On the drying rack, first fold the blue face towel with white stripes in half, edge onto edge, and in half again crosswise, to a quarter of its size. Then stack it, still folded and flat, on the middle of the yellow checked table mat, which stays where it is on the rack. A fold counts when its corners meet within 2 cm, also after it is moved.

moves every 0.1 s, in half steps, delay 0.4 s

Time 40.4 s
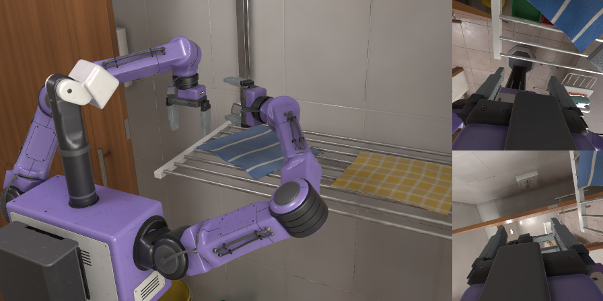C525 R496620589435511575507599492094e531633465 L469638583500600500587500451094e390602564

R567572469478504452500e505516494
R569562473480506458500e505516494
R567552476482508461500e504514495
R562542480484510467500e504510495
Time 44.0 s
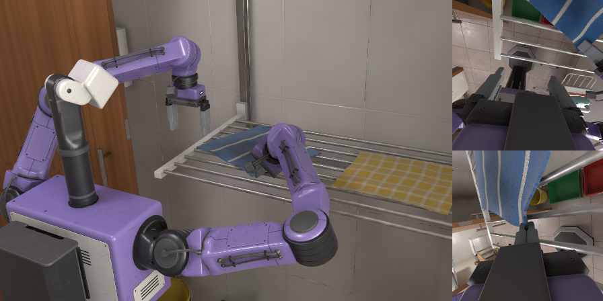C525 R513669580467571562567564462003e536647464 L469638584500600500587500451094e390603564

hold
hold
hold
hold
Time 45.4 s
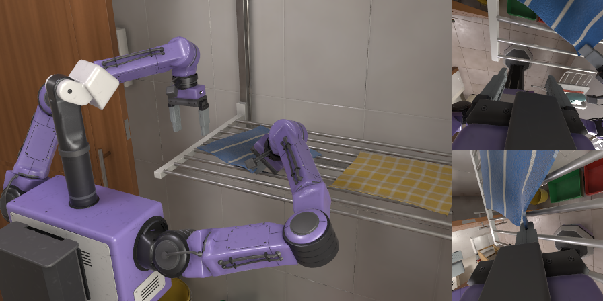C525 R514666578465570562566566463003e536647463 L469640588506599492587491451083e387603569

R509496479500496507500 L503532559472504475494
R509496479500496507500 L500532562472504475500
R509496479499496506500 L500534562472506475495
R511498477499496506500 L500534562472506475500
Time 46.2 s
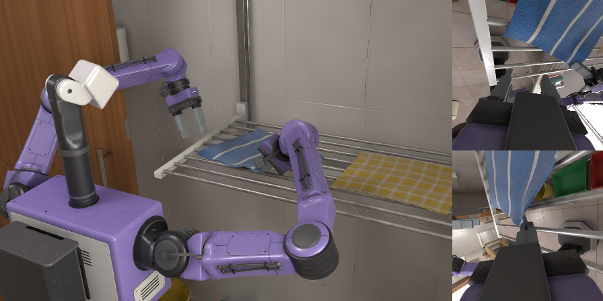C525 R517664572458567560562570465003e536652459 L470652608530586460577453456060e380615591

R503498490500498503500
L500504507
hold
R500500497
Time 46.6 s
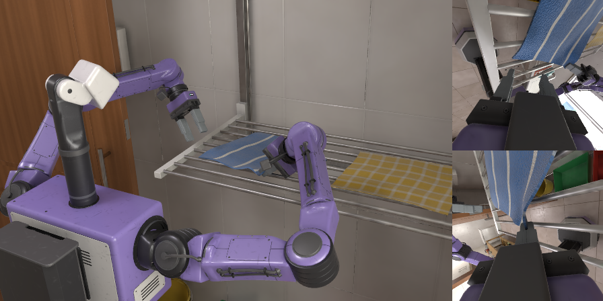C525 R519664569455567559561572466003e536654458 L471656617538576447569438461054e380622598

hold
hold
hold
hold
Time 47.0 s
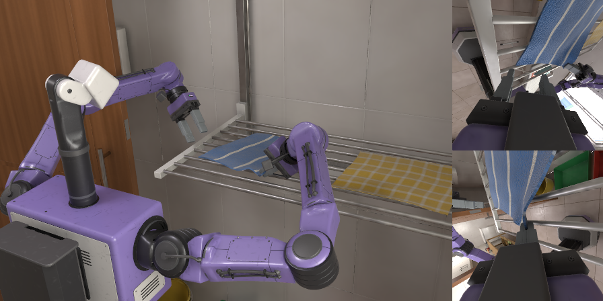C525 R519663568454567559560572466003e536655457 L471657618540574445567436462054e381626600

hold
L509530491498500501500
L518560484496502501500
L525574480
L526568479
L525548480
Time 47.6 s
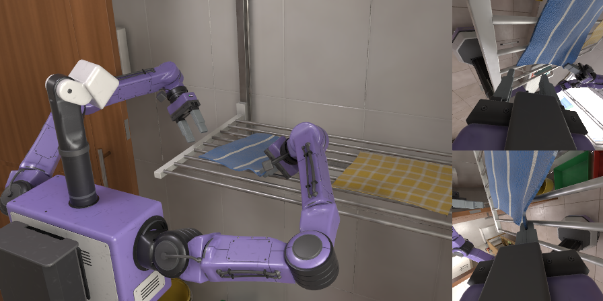C525 R519663568454567559560572466003e536655457 L471657618540574445567436462054e381626600

L524534478
L520520480
L520512483500500500478
L516504491
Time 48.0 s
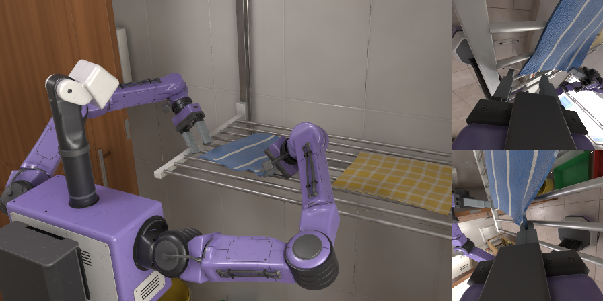C525 R519664568454567559560572466003e536655457 L475668615539573443567435463054e383628601

L514496499500500500471
L510486503
L506478505500500500492
L505474506500500500492
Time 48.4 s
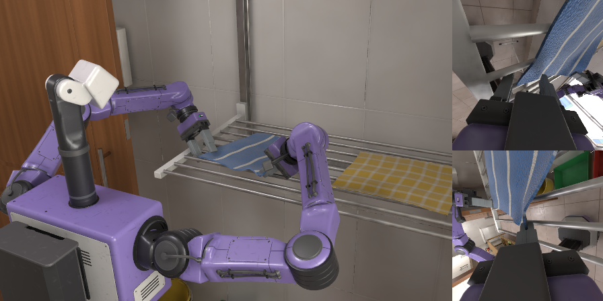C525 R519663568454567559560572466003e536655457 L478672612539573443567435463033e385629601

L502476506500500500495
L502482503
hold
hold
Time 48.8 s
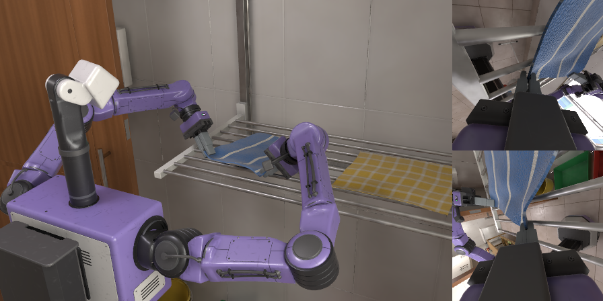C525 R519664568454567559560572466003e536655457 L480670612539573443567435463006e387629600

hold
hold
hold
hold
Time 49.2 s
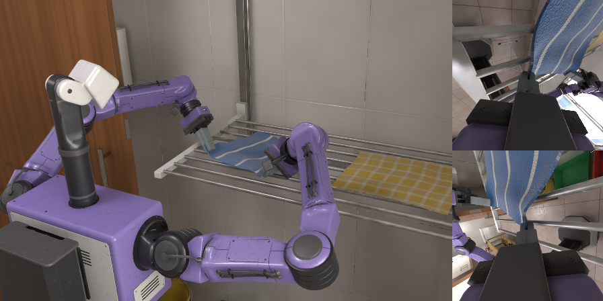C525 R519664568454567559560572466003e536655457 L480667613539573443567435463003e388629600

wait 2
R517496483488500514500 L497490465499482498500e449464495
R531492465475502528500 L494482430498464494500
R543490450465502537500 L489476402496452491500
R542488442464502539500 L484476393493450487500
R536490444466502535500 L481480398490452490500
R531494448468502531500 L481486408487456489500
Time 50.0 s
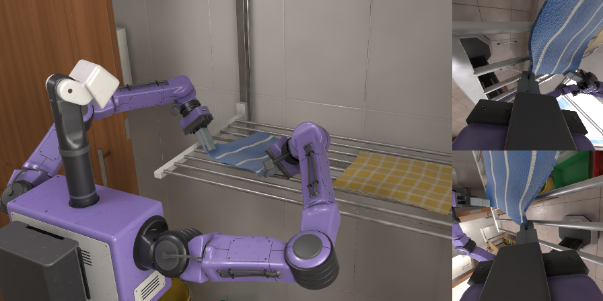C525 R521663566450567555556574462003e536655457 L480666609544572446569435469003e382625599

R521496453474504526500 L477490420487464492500
R510498456480504520500e500524490 L473494428486472495500
R498498457484506516500e500538483 L469496436488480497500
R491500457489506513500 L466498443486486498500
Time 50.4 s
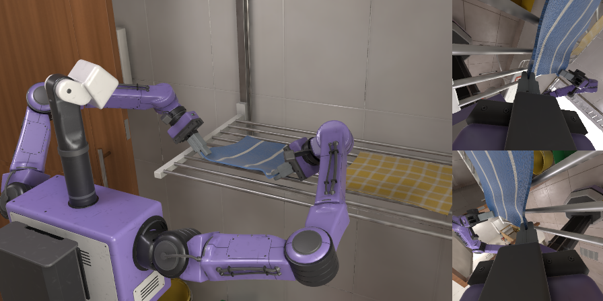C525 R527662557436564543540575447003e536654458 L478662592561566457570429491003e365613592

R487502458491508509500 L468500452489490498500
R484504457493508507500 L468504456490492500500
R482506454495506506500 L472506461493494500500
R482508451496504505500 L474510464493496500500
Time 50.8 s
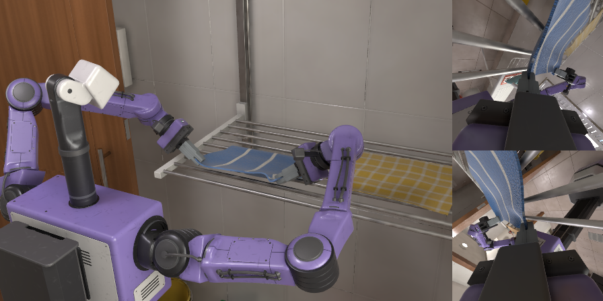C525 R527661550430560539530574440003e536659456 L474661580569561461567426505003e356609588

R488506462 L480508475
R494504477500502500500
R501502492
hold
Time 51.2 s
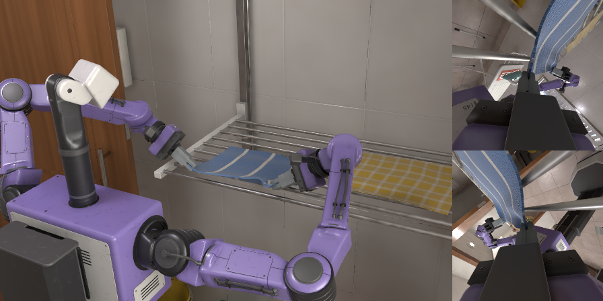C525 R523662543428557539524574437003e534667451 L470662573571557459566426511003e350609587

hold
hold
hold
hold
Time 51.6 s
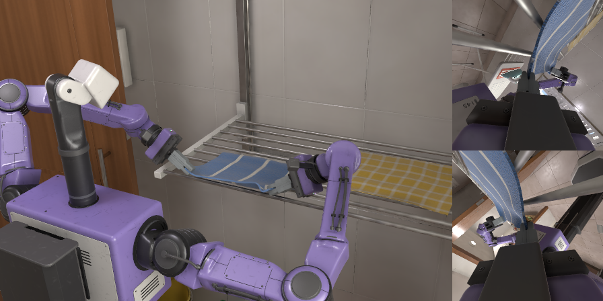C525 R522663540427556540523574437003e533670449 L469663571571557459566426512003e349609587

hold
hold
hold
hold
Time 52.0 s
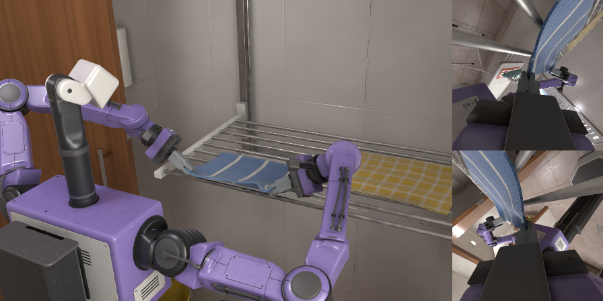C525 R522663540427556540523574437003e533670449 L469663571571557459566426512003e349609587

hold
hold
hold
R501500502498504497500 L496500498501496504500
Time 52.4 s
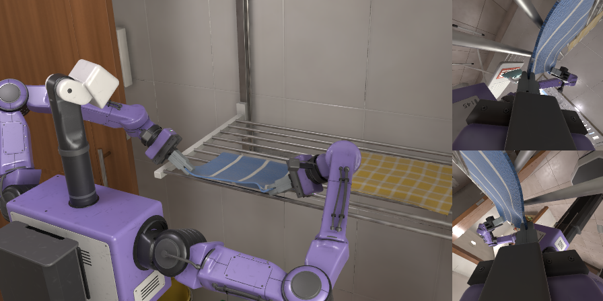C525 R522663540427556540523574437003e533670449 L469663571571557459566426512003e349609587

R497500502496506498500 L497500490499494506500
R495498504493508497500 L498500487497492507500
R496496505492508503500 L501498492494492505500
R502488513488512514500 L506488505481486501500
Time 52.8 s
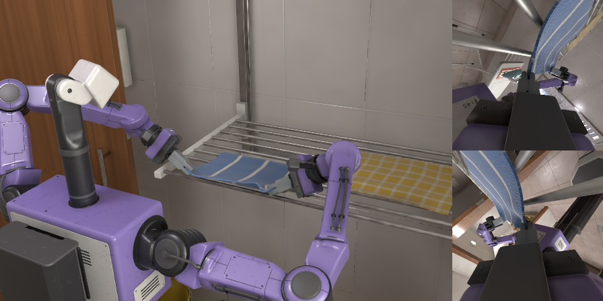C525 R521663540427556540523574437003e533670449 L469663571571557459566426512003e349609587

R510478525481520528500 L512476521466480500500
R518464539472528547500 L521460539444470498500
R525456551462536560500 L526450553428464500500
R528452556450540568500 L529446558415460505500
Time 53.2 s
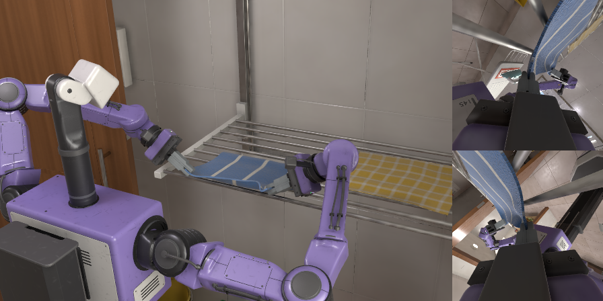C525 R521662541428557540519572433003e533669450 L469662569572557460567428518003e350608585

R532452558438542572500 L532448561408460512500
R532456558428540571500 L534454564402460521500
R533462560421538569500 L535462566399462528500
R537474565417536560500 L536472570402464536500
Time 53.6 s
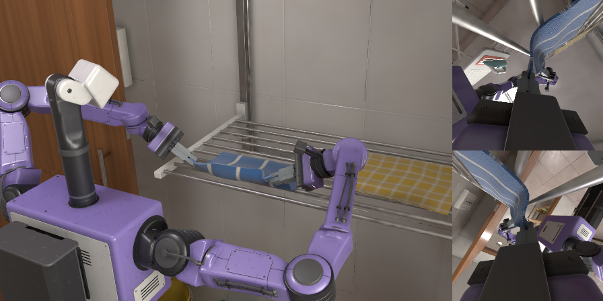C525 R525656548421542544486558420003e535663453 L473655576579543456561442554003e349612590

R539482568416534551500 L538482574410466543500
R539490571419530541500e503442572 L539490575421470544500
R537496569423528533500 L539496575430472546500
R536508568429528524500 L538508574441474545500
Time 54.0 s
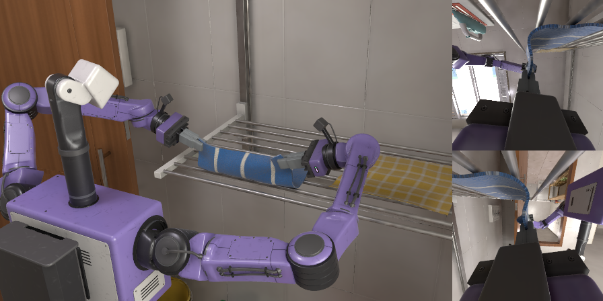C525 R530649558416528547453509412003e537654461 L479649587583530454551491586003e353614594

R535520566433526514500 L536520570452474547500
R533534560442524502500 L534536564465478547500
R531544557450520492500 L530548559477480546500
R529550551461516486500 L527554555489484543500
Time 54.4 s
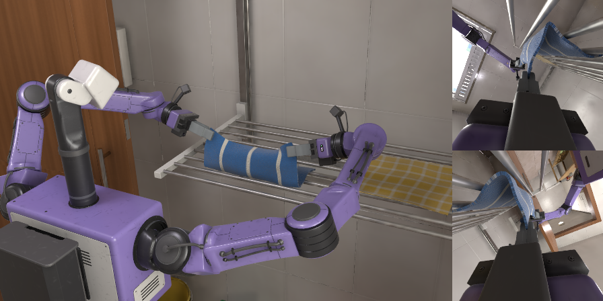C525 R536648568417530547444465425003e537647470 L485647597583532454535535587003e361613593

R527552547468510483500 L525558548497488537500
R524556540476508483500 L522560544502492530500
R520556535483504483500 L518558539505494524500
R515540524488504487500 L510544527504496516500
